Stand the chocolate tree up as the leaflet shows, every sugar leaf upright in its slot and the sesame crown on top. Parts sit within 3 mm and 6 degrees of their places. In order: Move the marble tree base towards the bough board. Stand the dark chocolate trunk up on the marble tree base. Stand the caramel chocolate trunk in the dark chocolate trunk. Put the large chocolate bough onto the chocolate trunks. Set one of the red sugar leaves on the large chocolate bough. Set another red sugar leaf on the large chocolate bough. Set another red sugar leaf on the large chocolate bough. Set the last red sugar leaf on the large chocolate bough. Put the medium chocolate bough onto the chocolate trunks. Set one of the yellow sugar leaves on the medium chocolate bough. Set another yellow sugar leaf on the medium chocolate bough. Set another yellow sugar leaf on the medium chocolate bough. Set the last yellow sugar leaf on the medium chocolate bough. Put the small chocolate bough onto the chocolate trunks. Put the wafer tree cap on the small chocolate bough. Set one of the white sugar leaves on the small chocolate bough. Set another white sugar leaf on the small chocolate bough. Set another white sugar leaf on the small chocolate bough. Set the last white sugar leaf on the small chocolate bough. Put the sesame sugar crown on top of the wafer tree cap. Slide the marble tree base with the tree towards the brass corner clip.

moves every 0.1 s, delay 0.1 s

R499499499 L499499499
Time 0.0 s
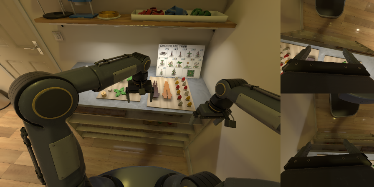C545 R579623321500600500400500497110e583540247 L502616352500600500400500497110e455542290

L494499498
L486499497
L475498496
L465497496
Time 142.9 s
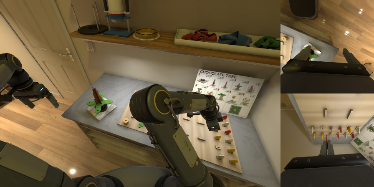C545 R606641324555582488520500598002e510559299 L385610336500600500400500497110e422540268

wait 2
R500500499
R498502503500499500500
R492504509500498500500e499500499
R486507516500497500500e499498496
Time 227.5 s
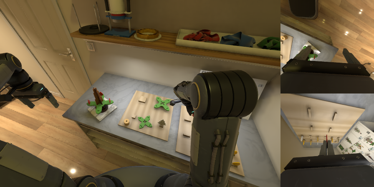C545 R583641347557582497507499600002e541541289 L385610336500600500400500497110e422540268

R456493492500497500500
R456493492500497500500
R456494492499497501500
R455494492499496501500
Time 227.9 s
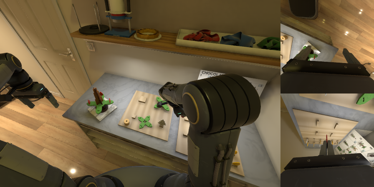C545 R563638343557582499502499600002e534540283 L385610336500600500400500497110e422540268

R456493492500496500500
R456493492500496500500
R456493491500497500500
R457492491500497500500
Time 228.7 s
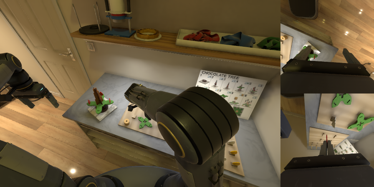C545 R526632337556582505491500600002e522541275 L385610337500600500400500497110e422540269

R492499498
hold
hold
hold
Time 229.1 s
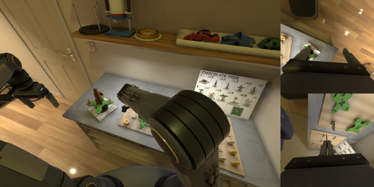C545 R522632336557582505491500600002e521542275 L385610337500600500400500497110e422540269

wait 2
R503499498
hold
R502500499
hold
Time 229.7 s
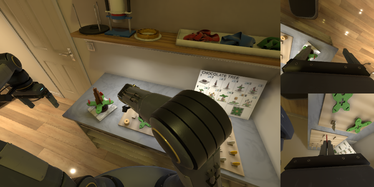C545 R523632336556582505491500600002e521542274 L385610337500600500400500497110e422540269

hold
hold
B502505500
B505513500
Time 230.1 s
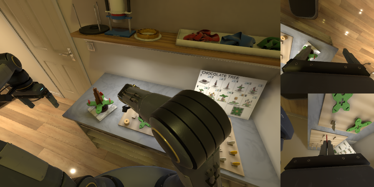C545 R523632336556582506491500600002e520542275 L384609337500600500400500497110e422540269

B508522500
B511531500
B515540500
B517547500
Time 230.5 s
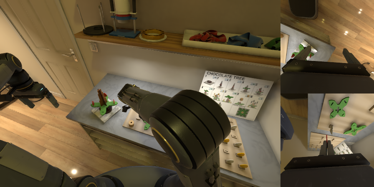C545 R523632337556582505491500600002e523542274 L384610337500600500400500497110e424540268

B520554500
B521557500
B523562500
B523564501
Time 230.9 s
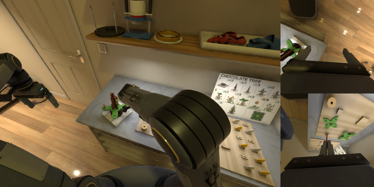C545 R523632336556582505491500600002e521542275 L385610337500600500400500497110e422540269

B524565501
B524566500
B523562500
B522559500
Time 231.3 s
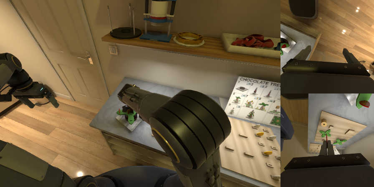C545 R523632336557582505491500600002e522542274 L385610336500600500400500497110e423540268

B520555500
B517548500
B515541500
B513534500
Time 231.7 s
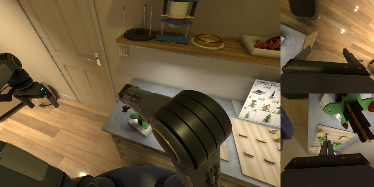C545 R524632336557582505491500600002e522542274 L385610336500600500400500497110e423540268

B509526500
B506516500
R502499498
hold
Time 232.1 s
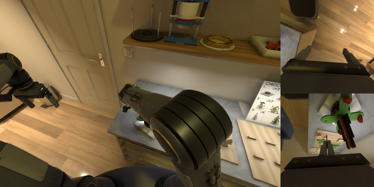C545 R524632336557582505491500600002e523542274 L385610336500600500400500497110e424540268

hold
hold
hold
hold
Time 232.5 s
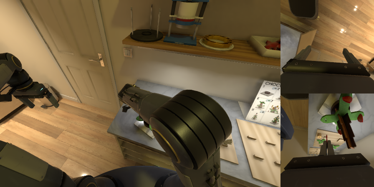C545 R523632336557582505491500600002e521542274 L385610337500600500400500497110e422540269

hold
hold
R501506499 L501499499
R501513500
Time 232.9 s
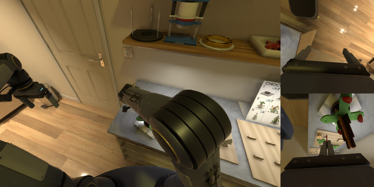C545 R523633336556582505491500600002e521542275 L385610337500600500400500497110e422540269

R502523500
R503529499
R503534498499500501500
R502532498
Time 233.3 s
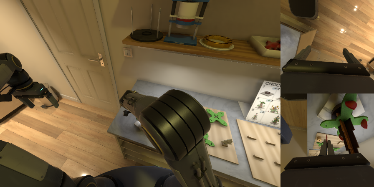C545 R524644337556582505491500600002e516546279 L385610337500600500400500497110e422540269

R502525497
R501515498501500500500
R501507499
R501502499
